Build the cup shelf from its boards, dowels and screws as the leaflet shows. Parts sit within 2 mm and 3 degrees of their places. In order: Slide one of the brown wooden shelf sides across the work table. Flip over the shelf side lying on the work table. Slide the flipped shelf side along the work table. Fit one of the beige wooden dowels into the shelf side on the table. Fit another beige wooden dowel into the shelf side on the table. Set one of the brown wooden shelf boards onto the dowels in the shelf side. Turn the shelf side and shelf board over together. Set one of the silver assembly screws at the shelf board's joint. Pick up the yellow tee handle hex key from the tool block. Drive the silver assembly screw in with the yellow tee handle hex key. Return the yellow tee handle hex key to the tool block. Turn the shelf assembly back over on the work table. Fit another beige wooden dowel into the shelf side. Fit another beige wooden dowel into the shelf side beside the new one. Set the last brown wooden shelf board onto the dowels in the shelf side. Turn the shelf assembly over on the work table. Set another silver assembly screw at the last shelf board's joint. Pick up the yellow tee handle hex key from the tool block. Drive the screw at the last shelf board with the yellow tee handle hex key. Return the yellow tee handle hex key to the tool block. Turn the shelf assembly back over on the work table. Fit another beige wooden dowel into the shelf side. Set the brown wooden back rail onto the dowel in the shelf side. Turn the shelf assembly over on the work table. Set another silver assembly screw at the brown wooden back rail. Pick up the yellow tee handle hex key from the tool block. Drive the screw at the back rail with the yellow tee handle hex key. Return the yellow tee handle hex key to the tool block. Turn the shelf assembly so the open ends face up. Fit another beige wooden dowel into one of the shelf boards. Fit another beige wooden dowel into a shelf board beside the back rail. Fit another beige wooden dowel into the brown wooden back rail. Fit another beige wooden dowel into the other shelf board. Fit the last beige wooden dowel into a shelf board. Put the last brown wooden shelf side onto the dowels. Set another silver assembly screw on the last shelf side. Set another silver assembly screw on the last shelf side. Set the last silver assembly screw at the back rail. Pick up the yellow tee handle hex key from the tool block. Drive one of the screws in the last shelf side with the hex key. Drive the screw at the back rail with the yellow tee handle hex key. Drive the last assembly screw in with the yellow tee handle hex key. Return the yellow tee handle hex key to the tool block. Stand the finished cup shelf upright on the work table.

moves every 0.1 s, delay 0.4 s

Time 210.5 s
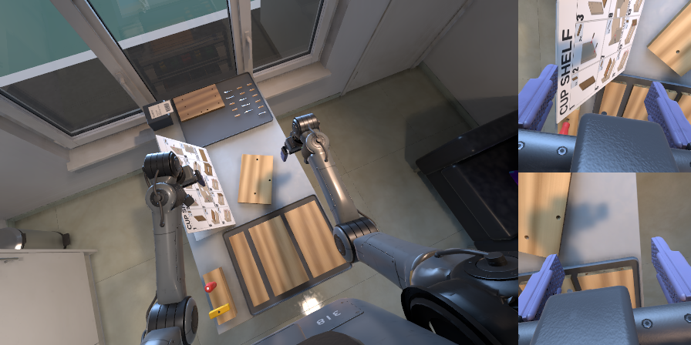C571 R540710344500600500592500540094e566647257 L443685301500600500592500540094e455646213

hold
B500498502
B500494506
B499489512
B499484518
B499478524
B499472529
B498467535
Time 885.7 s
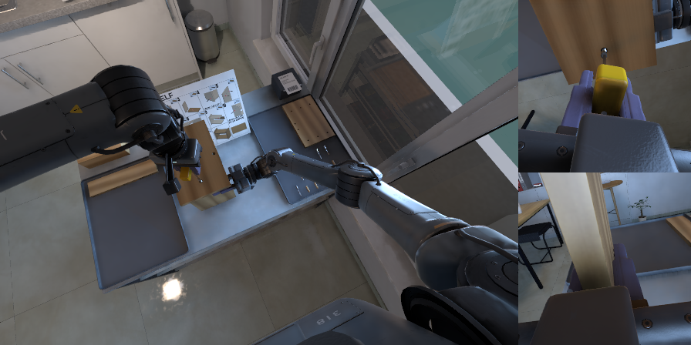C571 R461694301409499460460500591020e564634289 L459639301501600500600499498026e410546251

L501504500
L501506500500504500500
L501507500500523500500
L500507500501543499500e503493500
L501507500501552499500
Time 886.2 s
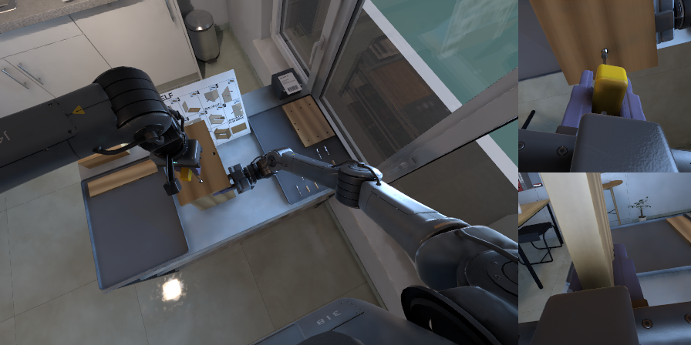C571 R461694301409499460460500591020e564634289 L459640301500600500600500498026e410546252

L501507500501555500500
L501507500501556500500e506491500
L501507500501553499500
L501507500501540499500
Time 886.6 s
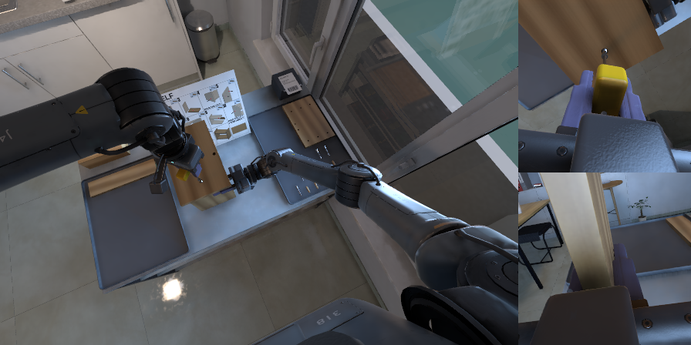C571 R459690300408499460460500592020e562629287 L457636300500600499590499456026e409540251

L501507500501527500500
L501507500501521500500
L500507500501520499500e502497500
L500507500501520499500
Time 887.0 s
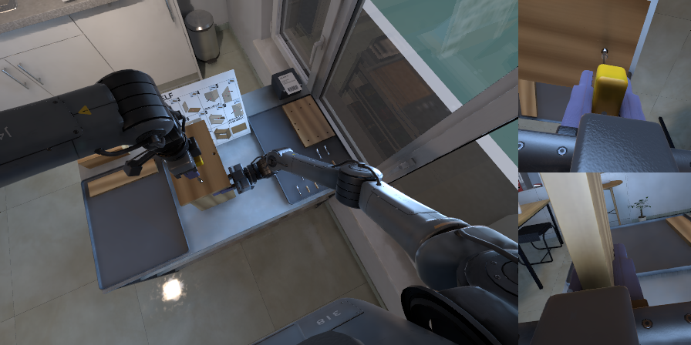C571 R461694301409499460460500591020e564634289 L459640301500600499535499406026e414539252

L501507500502522500500
L501507500502535500500
L501507500501549499500e507492500
L501507500501554499500
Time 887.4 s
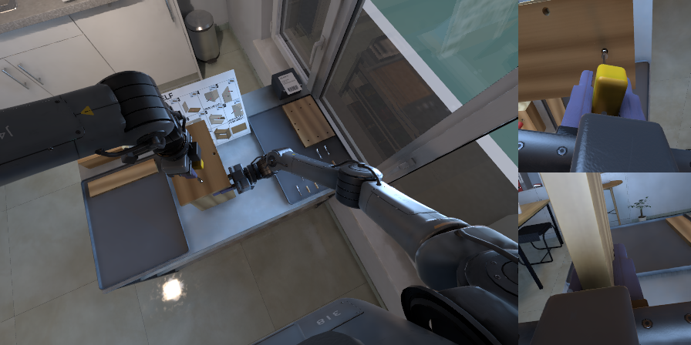C571 R461694301408499460460501592020e564634289 L459640301500600498506498400026e416537252

L501507500501555499500
L501507500501556499500e503498501
L501507500501556499500
L501507500501555499500e499502501
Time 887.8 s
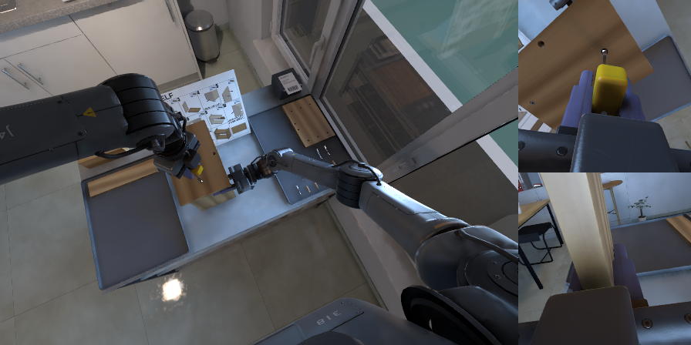C571 R461694301408499460460501592020e564634289 L459640301500600499451499413026e418533251

L501507500501556499500
L500507500501556499500e497504500
L500507500501555499500e495506500
L500507500501555499500e496506501
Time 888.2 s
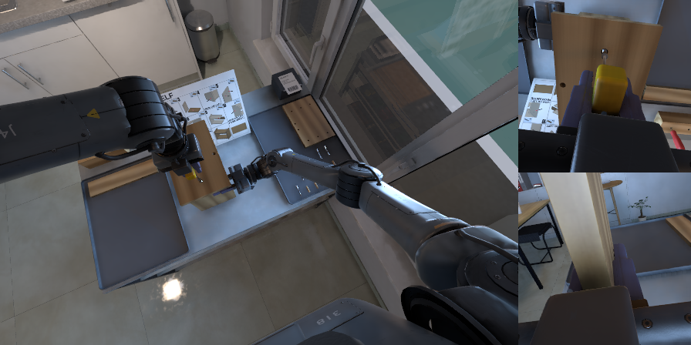C571 R461694301408499460460500592020e564634289 L459640301499600498403499476026e421530251

L500507500501556499500
L500507500501556499500e498503501
L501507500501556499500
L500507500501555499500e499504501
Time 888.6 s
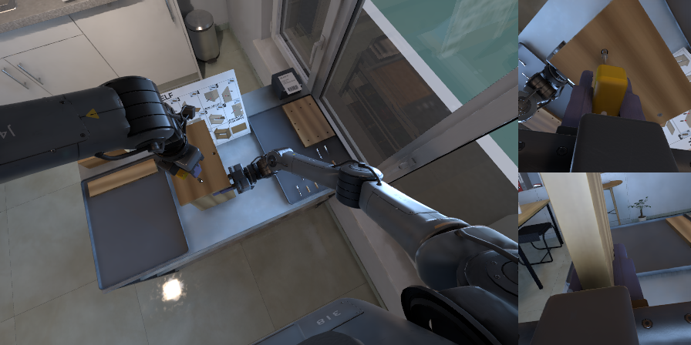C571 R461694301408499460460500592020e564634289 L459640301499600499416500554026e421530251

L501507500501555499500e496508501
L501507499501556500500e498505501
L501507499501552500500
L500506500500533499500
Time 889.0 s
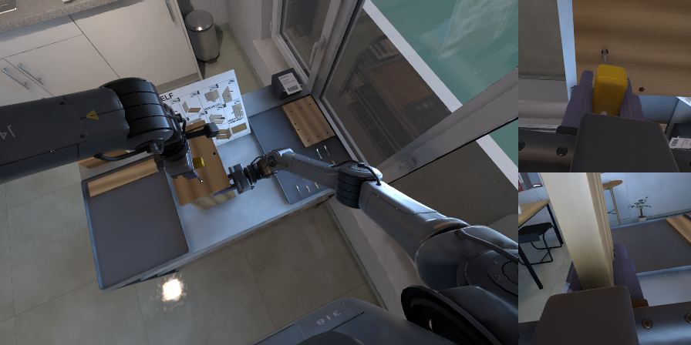C571 R461694301408499460460500592020e564634289 L459641301500600499482501598026e421529251

L500506500500513499500
hold
L501506499
hold
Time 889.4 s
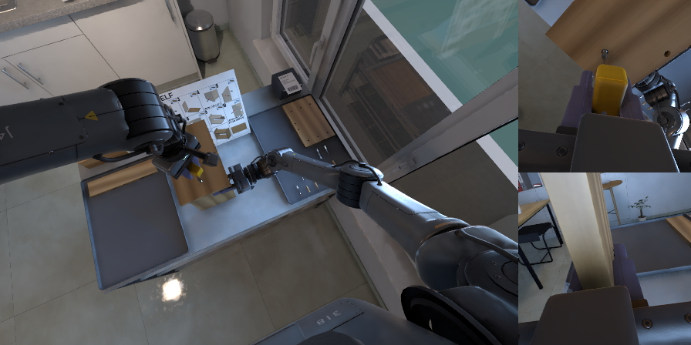C571 R461694301408499460460500592020e565634289 L459640301500600500553500585026e421529251

L501503499501501500500
L500500499500499500500
L500496500
L501493500500496499500
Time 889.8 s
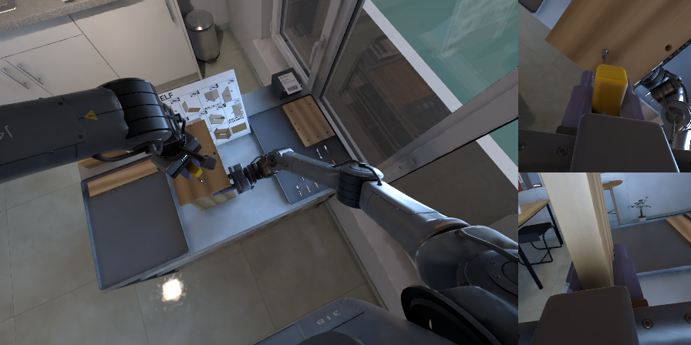C571 R461694301408499460460500592020e565634289 L459640301500600500557500582026e421528250

L501495500500477500500
L500499500500457500500
L500501500500449500500
L500500500500448500500
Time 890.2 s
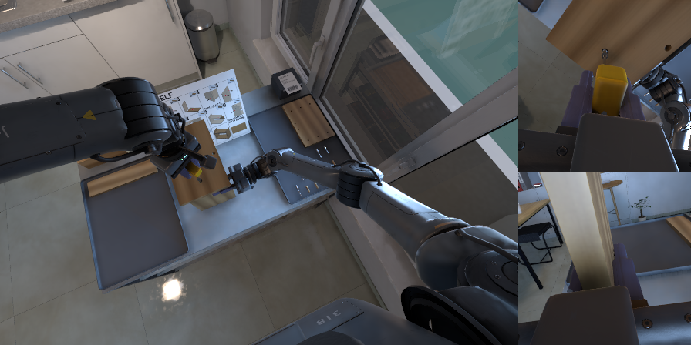C571 R461694301409499460460500591020e565634289 L459639301500600500555500583026e421528250

L500500501500448500500
L500500500500447500500e493510501
L500500500500447500500
L500500500500448500500
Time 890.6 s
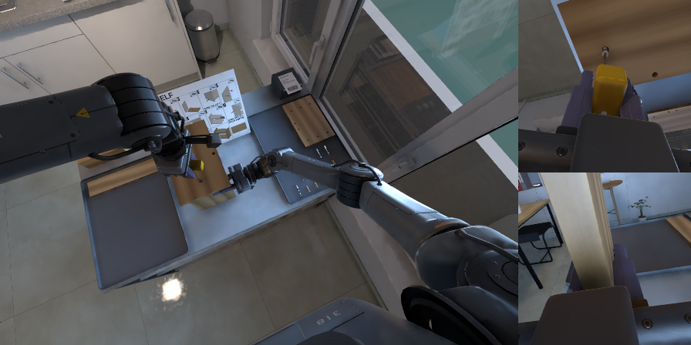C571 R461694301409500460460500591020e565634289 L459639300500600500495500600026e418532250

L500500501500447500500
L500500501500447500500
L500500500500447500500e496510501
L499500500500447500500
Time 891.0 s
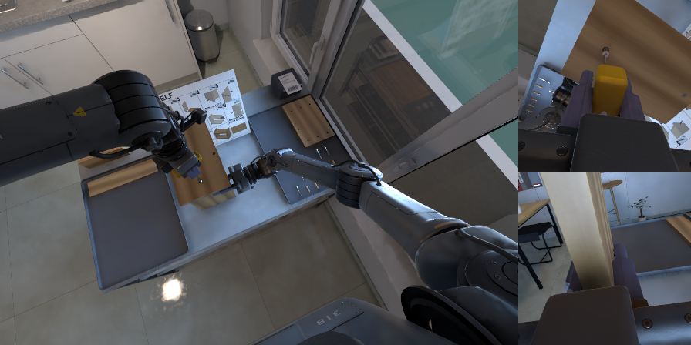C571 R461694301408499460460500592020e564634289 L460639301500600500424500565026e414537251

L499500501500447500500e499503501
L500500501500448500500e502499501
L500500501500448500500e501501501
L500500500499447500500e501499500
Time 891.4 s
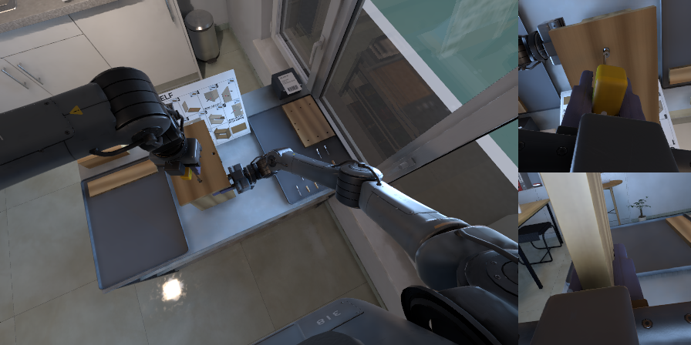C571 R461694301408499460460500592020e564634289 L459639301500600500401500488026e411543251

L499499500500447500500
L500500500500447500500e500500500
L500500500500447500500e502497500
L500499501500447500500e501500500
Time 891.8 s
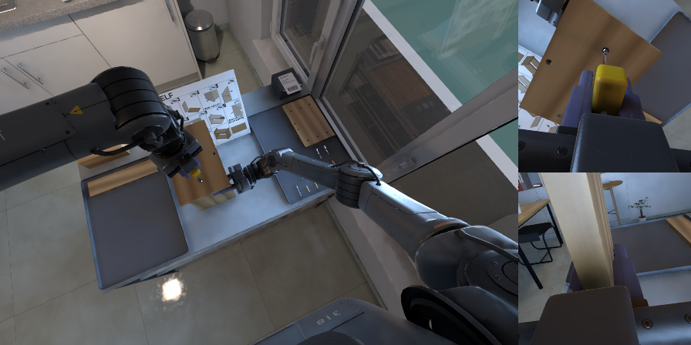C571 R461694301408499460460500592020e564634289 L459639301500600500440500420026e411544251

L500500500500447500500e501499500
L499500501500447500500e500500501
L500500501500448500500e501498500
L500500500500447499500e500500500
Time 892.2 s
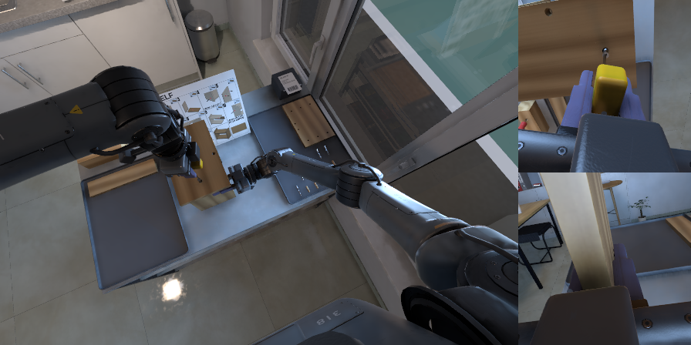C571 R461694301408499460460500592020e564634289 L459639301500600500518500402026e411544251

L500500500500447499500
L499499501500451500500
L499500500499470500500
L500500500500490500500
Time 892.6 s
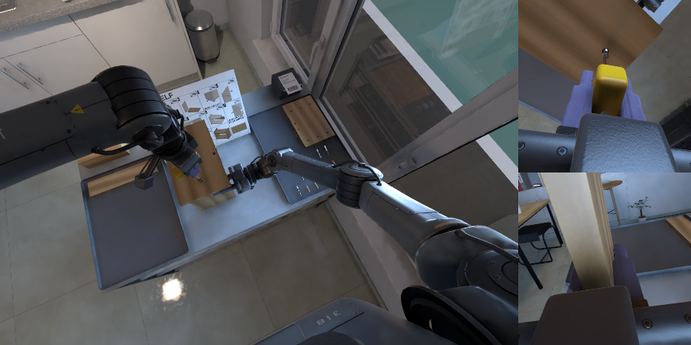C571 R461694301408499460460500592020e564634289 L459639301500600500584500445026e411543251

L500500500
L500499500500500500500
hold
hold
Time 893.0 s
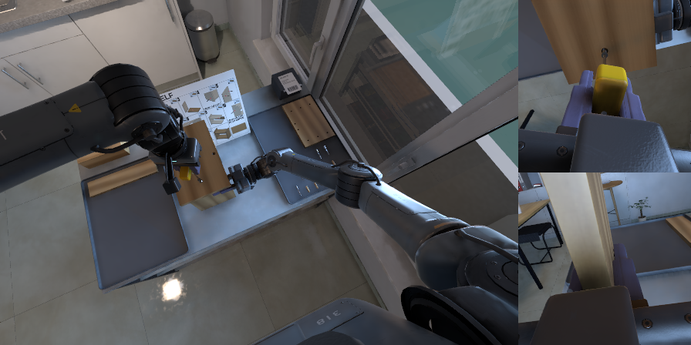C571 R461694301408499460460500592020e564634289 L459639301501600500600499500026e410547251

L500500500
hold
hold
hold
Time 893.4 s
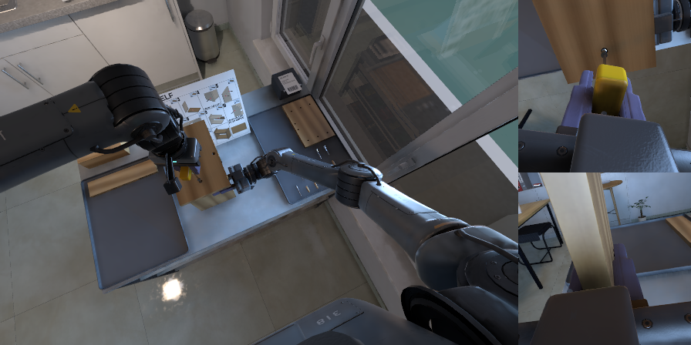C571 R461694301408499460460500592020e564634289 L459639301500600500600500500026e410547251

hold
hold
hold
hold
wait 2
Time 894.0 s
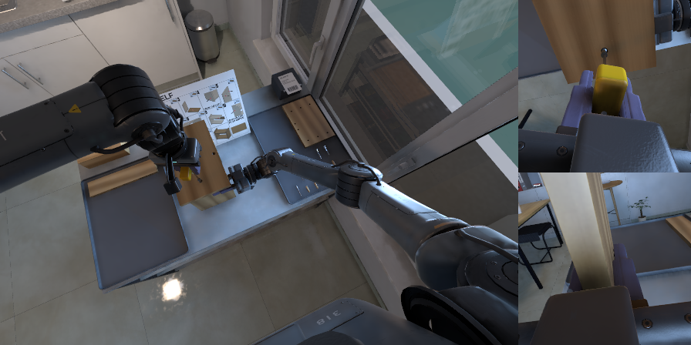C571 R461694301408499460460500592020e564634289 L459639301500600500600500500026e410547251

hold
hold
hold
hold
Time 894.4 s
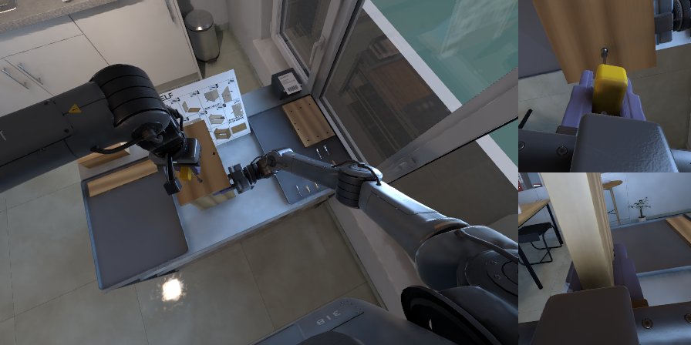C571 R461694301408499460460500592020e564634289 L459639301500600500600500500026e410547251

hold
hold
hold
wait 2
L500500500500501500500
